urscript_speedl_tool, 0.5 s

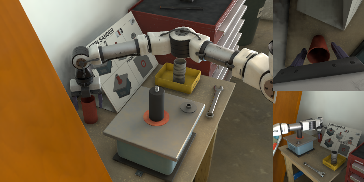R -212 801 950, 0 100 0, 99 0 11, 83. Base. Camera 877, -2 61 79, 100 3 0

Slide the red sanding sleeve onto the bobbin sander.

speedl(in_tool([0.000, 0.000, 0.000, 0.00, 0.00, 0.00]), a=5)
rq_move(97)
set_base([0.000, 0.000, 0.000])
